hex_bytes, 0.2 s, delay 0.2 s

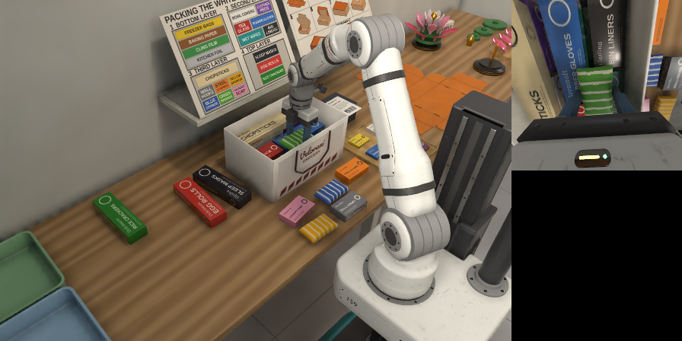R 133 847 1145, 0 100 0, 68 0 -74, 57. Base. Camera 986, 0 65 76, 100 0 0

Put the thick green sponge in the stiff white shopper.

80480282380080080092C800800800
